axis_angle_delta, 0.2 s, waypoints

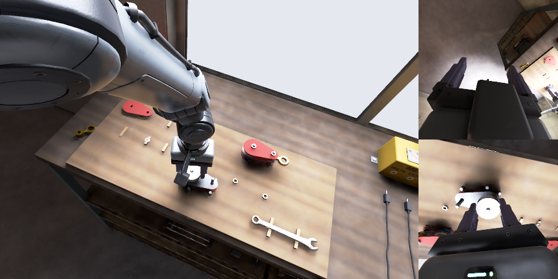R 204 -649 70, 0 0 -100, 9 100 0, 48. L 527 -7 349, 0 0 -100, 0 -100 0, 94. Camera -86 -631 632, 57 -10 -82, -5 -99 9

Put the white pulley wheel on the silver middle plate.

right position: 0.0 0.0 -0.5; gripper: 4.0
left position: 0.0 0.0 0.0
